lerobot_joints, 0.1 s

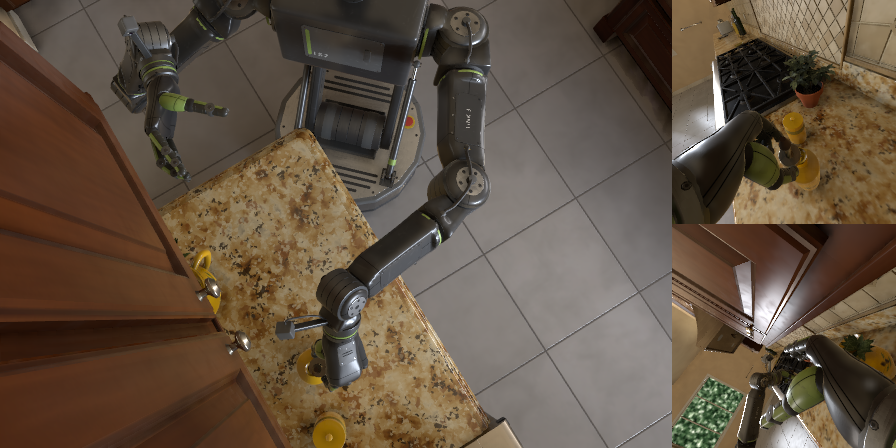R joints 51 39 7 138 -116 74 -63, 397 -163 408, 30 94 13, 95 -31 1, 96, tips 15 -12 123, 21 106 124, 4 106 125, -13 107 122, -28 104 102. L joints 101 13 -76 50 -123 80 -102, 713 110 212, 21 -29 -94, -81 -59 0, 21, tips 15 -20 125, 15 -68 125, 6 -44 68, -10 -42 60, -21 -40 55. Torso joints 395. Camera 612 124 1372, -14 -5 -99, -24 97 -1
{"right_j1.pos": 51.3, "right_j2.pos": 39.2, "right_j3.pos": 7.0, "right_j4.pos": 138.3, "right_j5.pos": -116.2, "right_j6.pos": 74.1, "right_j7.pos": -62.8, "right_grip.pos": 100, "right_thumb_x.pos": 14.9, "right_thumb_y.pos": -12.0, "right_thumb_z.pos": 123.1, "right_index_x.pos": 21.1, "right_index_y.pos": 105.6, "right_index_z.pos": 124.2, "right_middle_x.pos": 3.9, "right_middle_y.pos": 106.3, "right_middle_z.pos": 125.3, "right_ring_x.pos": -12.6, "right_ring_y.pos": 106.7, "right_ring_z.pos": 121.6, "right_little_x.pos": -28.2, "right_little_y.pos": 104.3, "right_little_z.pos": 102.2, "left_j1.pos": 100.8, "left_j2.pos": 13.1, "left_j3.pos": -76.3, "left_j4.pos": 50.3, "left_j5.pos": -122.6, "left_j6.pos": 80.2, "left_j7.pos": -101.7, "left_grip.pos": 21, "left_thumb_x.pos": 15.2, "left_thumb_y.pos": -20.4, "left_thumb_z.pos": 124.7, "left_index_x.pos": 15.3, "left_index_y.pos": -68.2, "left_index_z.pos": 125.4, "left_middle_x.pos": 6.3, "left_middle_y.pos": -43.9, "left_middle_z.pos": 67.6, "left_ring_x.pos": -9.8, "left_ring_y.pos": -41.8, "left_ring_z.pos": 59.8, "left_little_x.pos": -21.1, "left_little_y.pos": -40.1, "left_little_z.pos": 54.8, "t1.pos": 394.5}

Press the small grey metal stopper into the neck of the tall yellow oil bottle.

{"right_j1.pos": 51.3, "right_j2.pos": 39.2, "right_j3.pos": 7.0, "right_j4.pos": 138.3, "right_j5.pos": -116.1, "right_j6.pos": 74.2, "right_j7.pos": -62.8, "right_grip.pos": 100, "right_thumb_x.pos": 14.9, "right_thumb_y.pos": -12.0, "right_thumb_z.pos": 123.1, "right_index_x.pos": 21.1, "right_index_y.pos": 105.6, "right_index_z.pos": 124.3, "right_middle_x.pos": 3.9, "right_middle_y.pos": 106.3, "right_middle_z.pos": 125.3, "right_ring_x.pos": -12.6, "right_ring_y.pos": 106.7, "right_ring_z.pos": 121.6, "right_little_x.pos": -28.2, "right_little_y.pos": 104.3, "right_little_z.pos": 102.2, "left_j1.pos": 100.8, "left_j2.pos": 11.1, "left_j3.pos": -76.5, "left_j4.pos": 47.5, "left_j5.pos": -122.9, "left_j6.pos": 79.2, "left_j7.pos": -102.0, "left_grip.pos": 5, "left_thumb_x.pos": 15.8, "left_thumb_y.pos": -25.7, "left_thumb_z.pos": 124.1, "left_index_x.pos": 15.9, "left_index_y.pos": -63.2, "left_index_z.pos": 124.4, "left_middle_x.pos": 6.2, "left_middle_y.pos": -44.0, "left_middle_z.pos": 67.8, "left_ring_x.pos": -9.9, "left_ring_y.pos": -41.0, "left_ring_z.pos": 60.4, "left_little_x.pos": -20.8, "left_little_y.pos": -40.1, "left_little_z.pos": 55.1, "t1.pos": 394.5}
